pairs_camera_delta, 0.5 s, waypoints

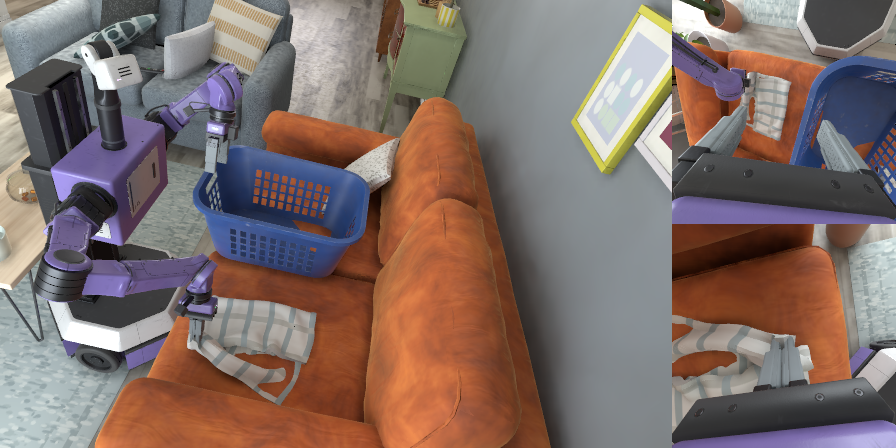R -395 320 1233, -15 94 31, -99 -16 0, 4. L -336 -171 1227, -21 90 39, 7 -38 92, 94. Camera 1202, 18 -74 -65

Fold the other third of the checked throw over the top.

R: position x=+20 y=-67 z=+72 rotation rx=+1.3 ry=+0.3 rz=+0.2 grip=-3 | L: position x=+0 y=+0 z=+0
